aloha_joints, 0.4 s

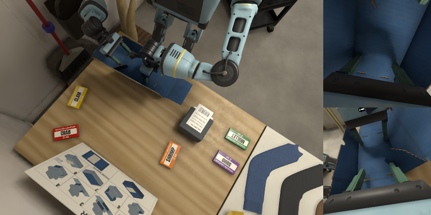R joints 19 33 -24 114 73 -72 -59, 345 -108 833, 2 77 -64, 100 -2 1, 70. L joints 81 20 -97 107 62 -82 -1, 348 34 815, 0 0 -100, -100 2 0, 88. Torso joints 480. Base. Camera 742 265 1766, -27 -10 -96, -48 88 4
[1.407, 0.346, -1.699, 1.861, 1.083, -1.436, -0.013, 0.80, 0.334, 0.574, -0.425, 1.987, 1.282, -1.250, -1.031, 0.63, 0.480, 0.000, 0.000, 0.000]

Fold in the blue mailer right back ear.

[1.399, 0.344, -1.707, 1.852, 1.070, -1.425, -0.015, 0.80, 0.282, 0.678, -0.330, 1.966, 1.415, -1.255, -1.139, 0.63, 0.480, 0.000, 0.000, 0.000]
